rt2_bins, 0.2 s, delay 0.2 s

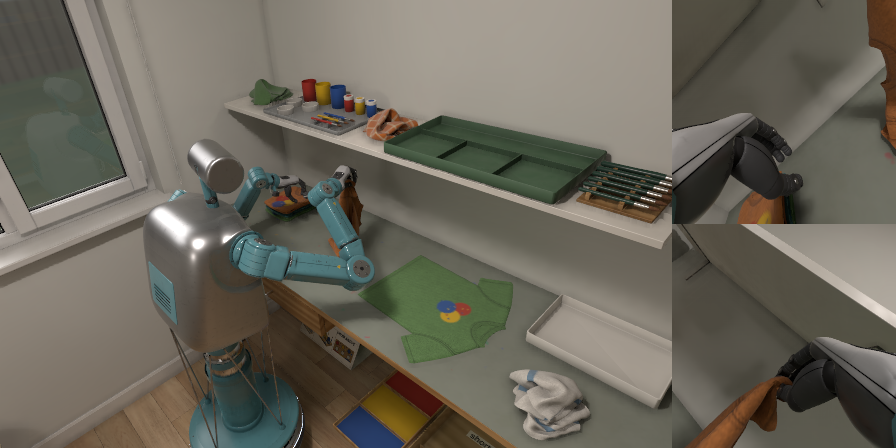R 584 -113 1122, 67 21 -71, 68 20 71, 0, tips 13 46 121, 21 57 125, 3 57 124. L 559 183 978, 35 -1 -94, -94 4 -35, 30, tips 15 -24 124, 21 -69 126, 4 -69 125. Base. Camera -421 -1221 1875, 54 66 -52, 73 -68 -9

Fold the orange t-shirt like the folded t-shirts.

0 128 128 128 128 128 128 255 128 128 128 128 128 128 128 128 128 128 128 128 128 128 128 175 128 128 128 128 128 128 128 128 128 128 128 128
